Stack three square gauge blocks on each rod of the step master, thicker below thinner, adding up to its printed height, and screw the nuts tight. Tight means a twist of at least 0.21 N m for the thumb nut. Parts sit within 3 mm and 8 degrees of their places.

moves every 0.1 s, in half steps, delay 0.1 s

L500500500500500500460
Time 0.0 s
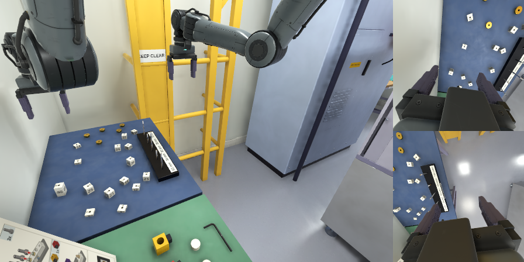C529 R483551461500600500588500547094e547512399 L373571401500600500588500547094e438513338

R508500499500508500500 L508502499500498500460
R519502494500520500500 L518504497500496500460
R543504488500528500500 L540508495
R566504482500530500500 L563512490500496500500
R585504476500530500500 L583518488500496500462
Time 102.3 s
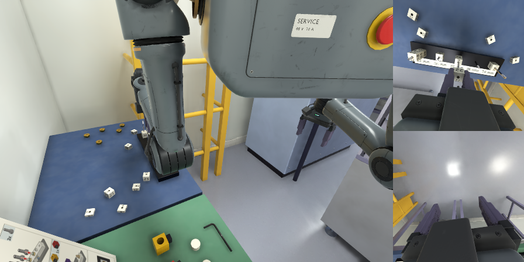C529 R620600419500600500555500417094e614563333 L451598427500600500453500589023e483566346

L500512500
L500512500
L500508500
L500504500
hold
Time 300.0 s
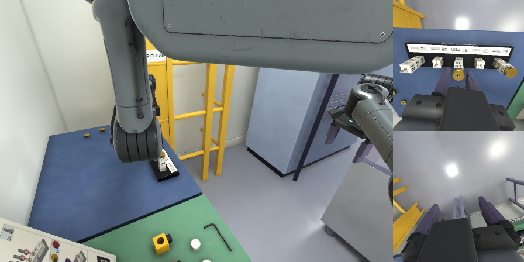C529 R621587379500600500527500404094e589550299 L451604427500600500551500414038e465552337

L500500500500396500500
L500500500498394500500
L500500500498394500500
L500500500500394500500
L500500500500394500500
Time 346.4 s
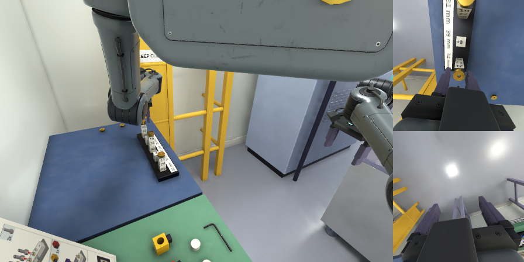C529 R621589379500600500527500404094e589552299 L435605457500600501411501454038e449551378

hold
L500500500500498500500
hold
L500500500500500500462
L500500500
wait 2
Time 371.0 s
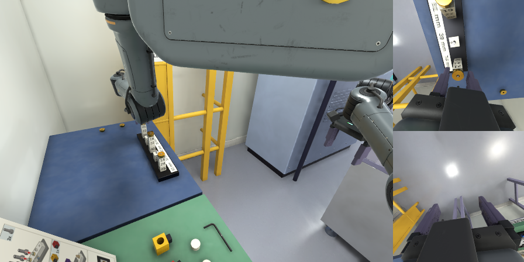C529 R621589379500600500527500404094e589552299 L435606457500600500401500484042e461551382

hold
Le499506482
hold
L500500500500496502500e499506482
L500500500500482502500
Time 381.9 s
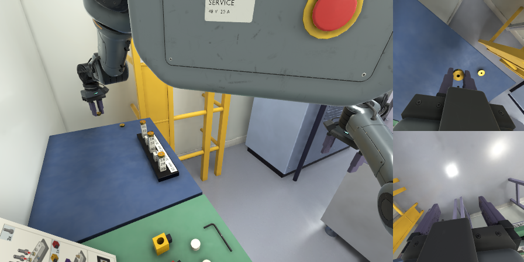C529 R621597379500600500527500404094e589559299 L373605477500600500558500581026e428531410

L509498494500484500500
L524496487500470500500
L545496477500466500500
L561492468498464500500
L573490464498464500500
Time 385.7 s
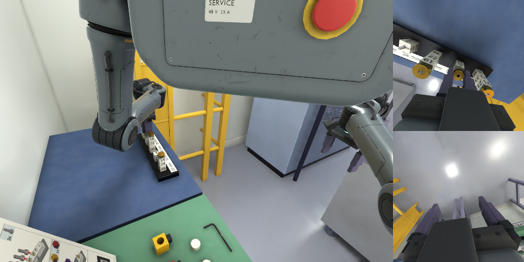C529 R621597379500600500527500404094e589559299 L443613442500600500432500574026e446561361

L500506500
hold
hold
L500502500500514500500
L500502500500536500500
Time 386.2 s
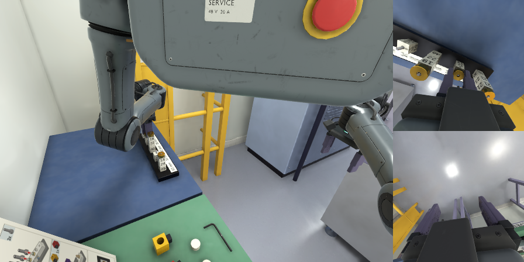C529 R621597379500600500527500404094e589559299 L443613442500600500436500577026e447561361

L500502500500566500500
L500502500500590500500
L500502500500602500500
L500502500500606500500
L500502500500606500500
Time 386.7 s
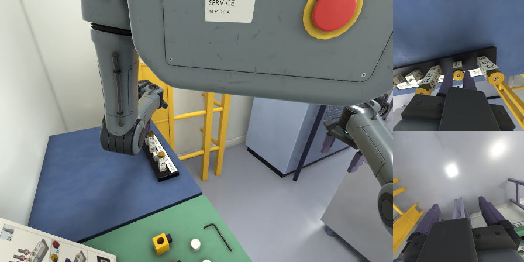C529 R621597379500600500527500404094e589559299 L443613442500600500513500599026e452562357

L498502500500604500500
L498502502500604500500
L500502502500606500500
L500502502500606500500
L500502502500604500500
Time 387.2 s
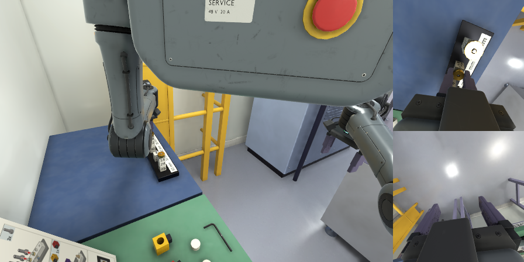C529 R621597379500600500527500404094e589559299 L443613442500600500591500542026e458563354

L500502502500604500500
L500502502502606500500
L500502502502606500500
L500502502500604500500
L500502502500604500500
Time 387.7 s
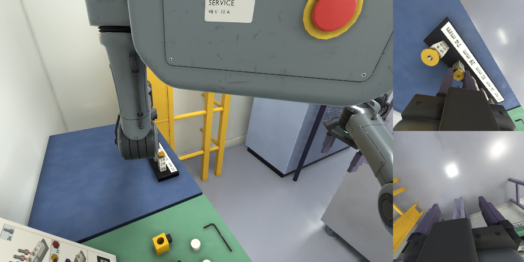C529 R621597379500600500527500404094e589559299 L443613442500600500585500447026e463563354

L500502502500606500500
L500502502500606500500
L500502502500604500500
L500502502500604500500
L500502502500606500500
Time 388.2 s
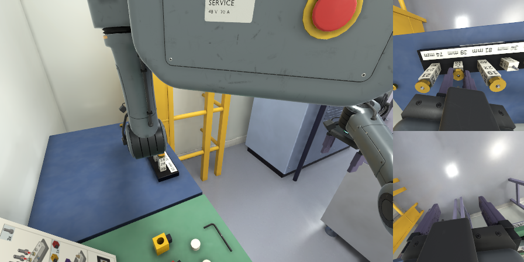C529 R621597379500600500527500404094e589559299 L443613442500600500501500400026e467563357

L500502502500606500500
L500502500500604500500
L500502500500604500500
L500502500500606500500
L500502500500606500500
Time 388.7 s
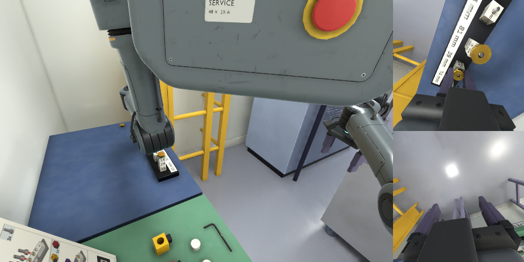C529 R621597379500600500527500404094e589559299 L443614442500600500416500446026e471562362

L500502500500600500500
L500502500500574500500
L500502500498546500500
L500502500500522500500
L500502500500506500500
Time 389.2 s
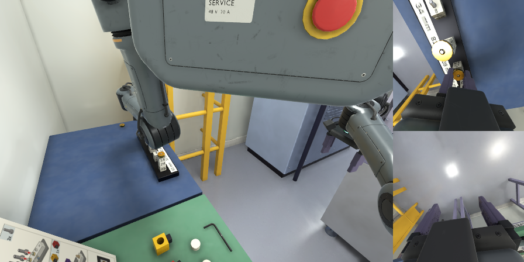C529 R621597379500600500527500404094e589559299 L443614442500600500400500504026e473561366

hold
hold
L500500500500500500500
hold
hold
hold
L500500500500500500512
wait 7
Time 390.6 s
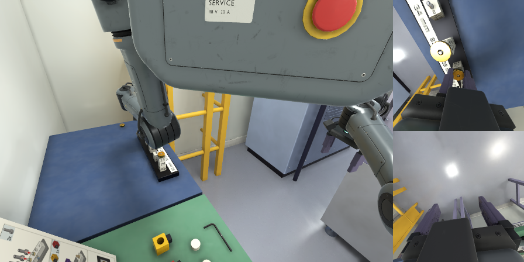C529 R621597379500600500527500404094e589559299 L443614442500600500400500505037e473561366

L500500500500494500500
L500500500500478500500
L500502500500456500500
L500502500500426500500
L500500500500402500500
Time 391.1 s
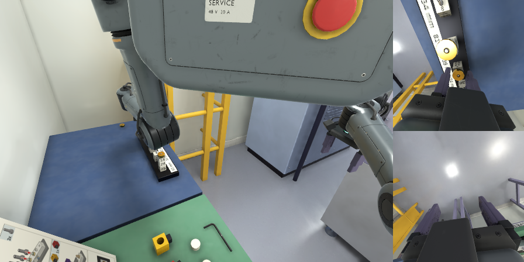C529 R621597379500600500527500404094e589559299 L443614442500600500402500479038e472562364

L500500500500394500500
L500500500500394500500
L500498500500394500500
L500500500500394500500
L500500500500392502500
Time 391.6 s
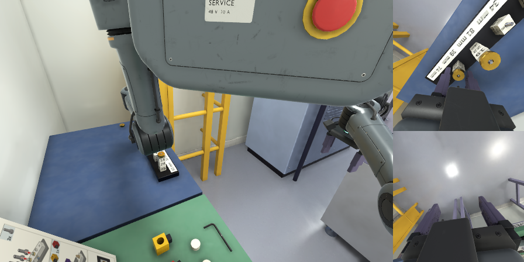C529 R621597379500600500527500404094e589559299 L443614442500600500467500406038e468563358

L500500500500392502500
L500500500500394500500
L500500500500394500500
L500500500500394500500
L500500500500394500500
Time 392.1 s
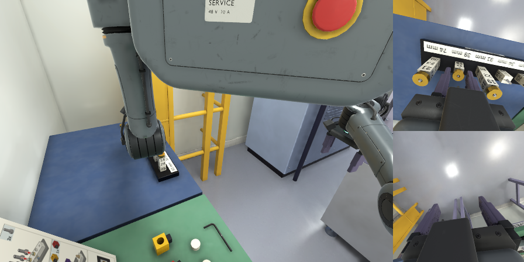C529 R621597379500600500527500404094e589559299 L443614442500600500565500424038e464563354

L500500500500394500500
L500500500500394500500
L500500500500394500500
L500500500500394500500
L500500500500394500500
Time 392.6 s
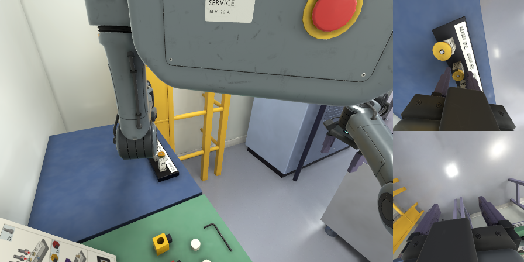C529 R621597379500600500527500404094e589559299 L443614442500600500599500517038e459563354

L500500500500394500500
L500500500500394500500
L500500500500394500500
L500500500500394500500
L500500500500394500500
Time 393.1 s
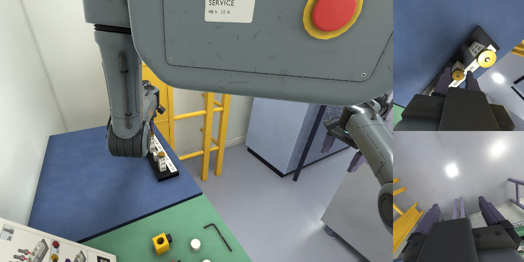C529 R621597379500600500527500404094e589559299 L443614442500600500536500593038e454563356

L500500500500394500500
L500500500500394500500
L500500500500394500500
L500500500500394500500
L500500502500394500500
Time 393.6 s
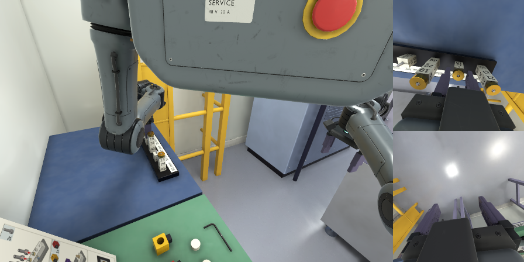C529 R621597379500600500527500404094e589559299 L443614442500600500438499579038e448562360

L500500502500394498500e490498512
L500500500500392498500e498500502
L500500498498392500500e500500500
L500500500498394500500e500498500
L500500500500406500500
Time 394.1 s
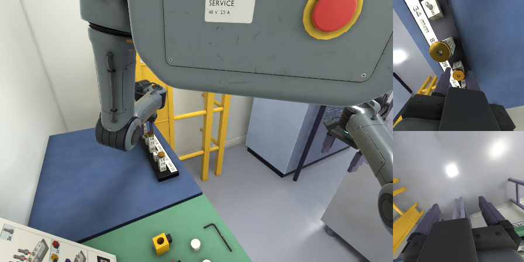C529 R621597379500600500527500404094e589559299 L443614442500600500401500486038e447561362

L500500500500432500500e496500501
L498500500500460500500
L500500500
hold
L500500500500500500500
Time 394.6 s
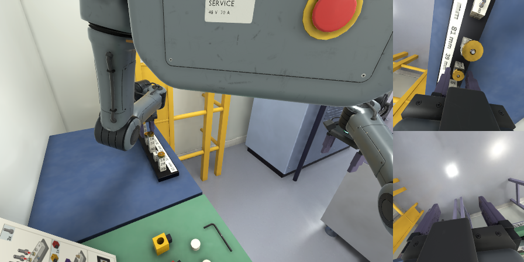C529 R621597379500600500527500404094e589559299 L443614442500600500417500445038e446561362

L500500500
L500500500500500500462
hold
hold
hold
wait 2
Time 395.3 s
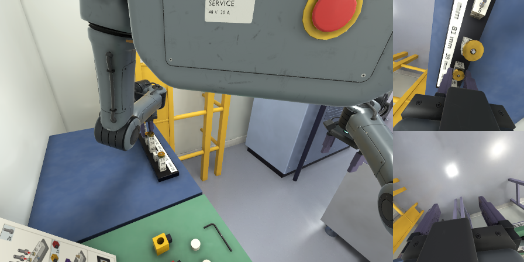C529 R621597379500600500527500404094e589559299 L443614442500600500417500444026e446561362

hold
hold
L500500500500506500500
L500500500500520500500
L502500500500544500500
L502500500500576500500
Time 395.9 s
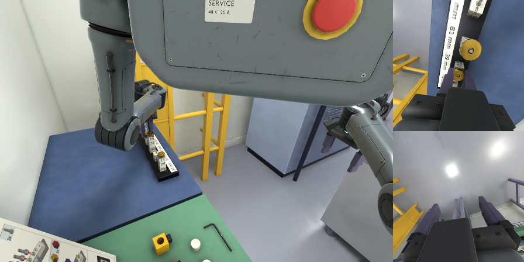C529 R621597379500600500527500404094e589559299 L443614442500600500411500455026e447561361

L500500500500598500500
L500500500500606500500
L500500500500606500500
L500500500500606500500
L500500500500606500500
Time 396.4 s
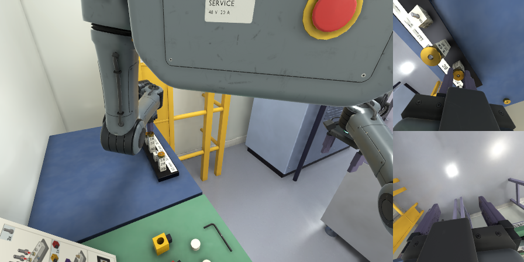C529 R621597379500600500527500404094e589559299 L443614442500600500411500546026e453562357

L500500500500606500500
L500500500500606500500
L500500500500606500500
L498500500500606500500
L498500500500606500500
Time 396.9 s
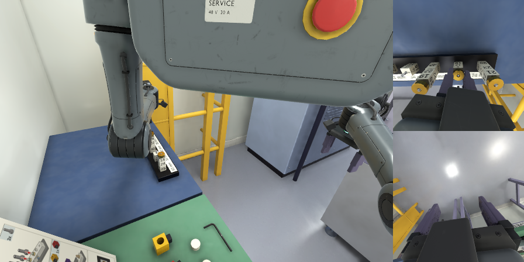C529 R621597379500600500527500404094e589559299 L443614442500600500495500600026e458563354

L498500500500606500500
L498500502500606500500
L498500502500606500500
L498498502500606500500
L498498502500608500500
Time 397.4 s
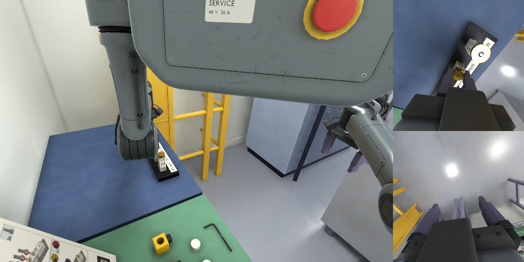C529 R621597379500600500527500404094e589559299 L443614442500600500583500556026e463563354

L500498502500608500500
L500498502500606500500
L500498502500606500500e520498521
L500498502500606500500
L500498502500606500500
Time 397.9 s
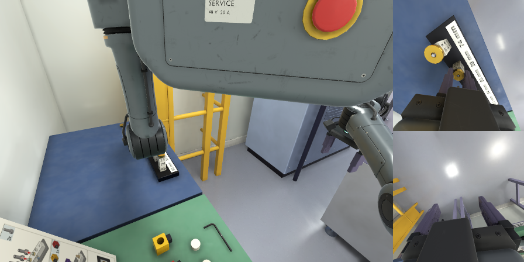C529 R621597379500600500527500404094e589559299 L443614442500600500590500457026e468563357

L500498502500606500500
L500498502500608500500
L500498502500608500500
L502498502500606500500
L502498502500606500500
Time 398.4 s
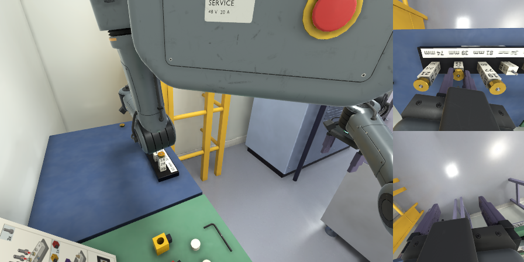C529 R621597379500600500527500404094e589559299 L443614442500600500508500400026e472562364

L502498502500606500500
L502498500500606500500e507496517
L502498500500606500500e503498506
L502498500500606500500e502500500
L502498500500606500500e502502500
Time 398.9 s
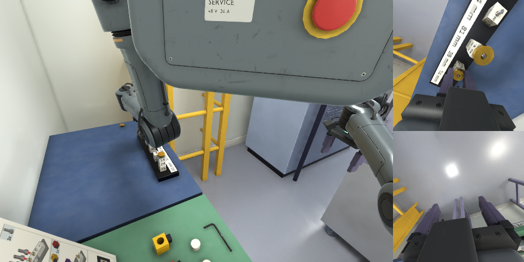C529 R621597379500600500527500404094e589559299 L443614442500600500419500442026e473561367

L500498500500596500500e502500500
L500498500500568500500
L500498500500538500500
R500500500 L500498500500516500500
hold
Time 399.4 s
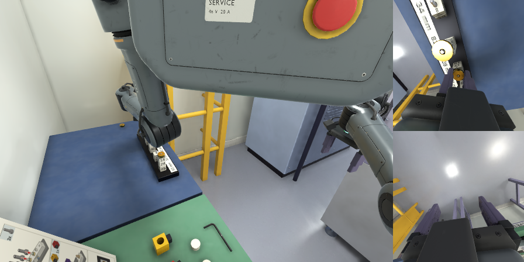C529 R621597379500600500527500404094e589559299 L443614442500600500400500503026e473561368

hold
hold
hold
L500496500
hold
hold
L500496500500500500512
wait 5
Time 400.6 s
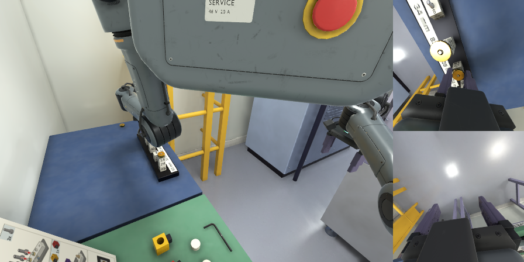C529 R621597379500600500527500404094e589559299 L443613442500600500400500504038e474561368

L500500498500494500500
L500500498500480500500
L500502500500458500500
L500502500500426500500
L500500498500402500500
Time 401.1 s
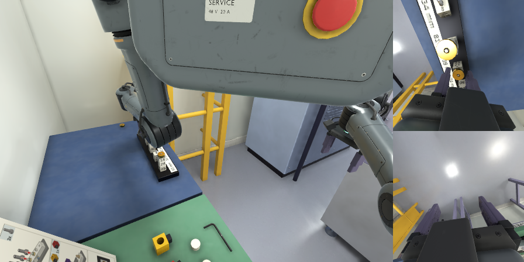C529 R621597379500600500527500404094e589559299 L443614442500600500402500479038e473561366

L500500500500394500500
L500500500500394500500
L500500500500394500500
L500500500500392500500
L500500500500394500500
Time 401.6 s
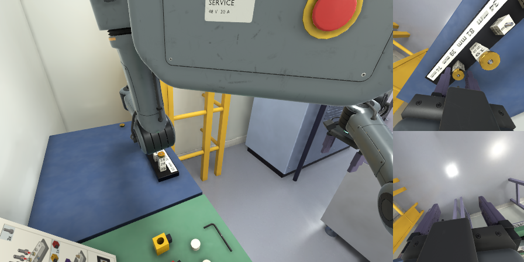C529 R621597379500600500527500404094e589559299 L443614442500600500467500406038e469562359

L500498500500394502500
L500500500500394502500
L500500500500394500500
L500500500500394500500
L500500500500394500500
